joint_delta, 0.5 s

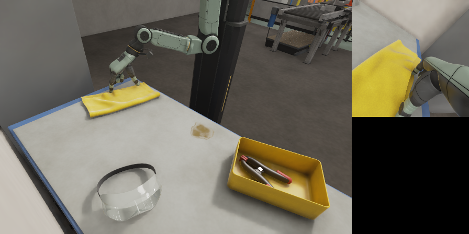R joints 28 -12 119 6 -70 -10, 458 -152 19, -1 0 -100, 95 -30 -1, 84, tips 19 -17 146, 20 120 149, 8 53 89, -13 49 79. Torso joints 730. Camera 922 573 525, -60 -49 -64, -67 74 5

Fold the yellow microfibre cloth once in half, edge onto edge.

R500501499499497500491t500505502i501492502m500499500r500500499
